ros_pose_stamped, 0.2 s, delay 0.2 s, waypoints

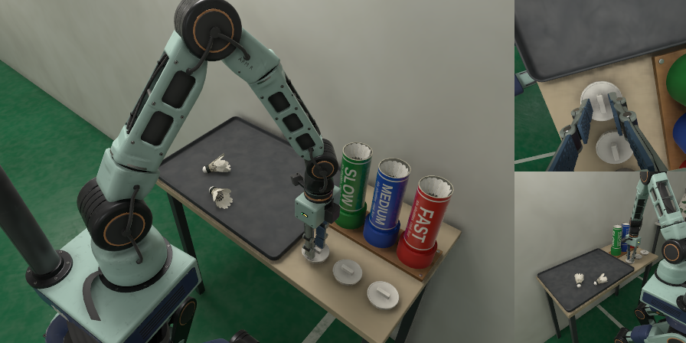R 363 -240 36, -1 0 -100, 99 -16 -1, 30. Camera -214 -517 845, 60 46 -66, 56 -82 -6
pose: {position: {x: 0.3626, y: -0.2396, z: 0.0364}, orientation: {x: -0.760, y: -0.649, z: 0.002, w: 0.002}}
gripper: {position: 0.0300}

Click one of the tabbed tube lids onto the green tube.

pose: {position: {x: 0.3627, y: -0.2399, z: 0.0369}, orientation: {x: -0.760, y: -0.650, z: 0.001, w: 0.001}}
gripper: {position: 0.0080}
